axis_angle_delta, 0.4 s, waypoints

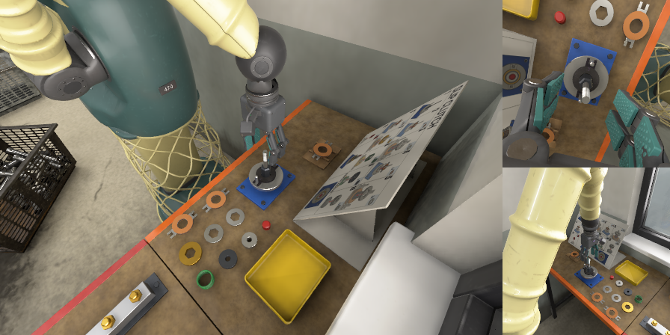R 601 19 165, 0 0 -100, -100 -4 0, 68. Base. Camera 874 -261 588, -47 40 -79, 71 70 -7

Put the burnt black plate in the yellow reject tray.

position: 0.1 0.1 -8.1; rotation: 0.95 -0.31 0.02 0.2
base: 0.0 0.0 0.0
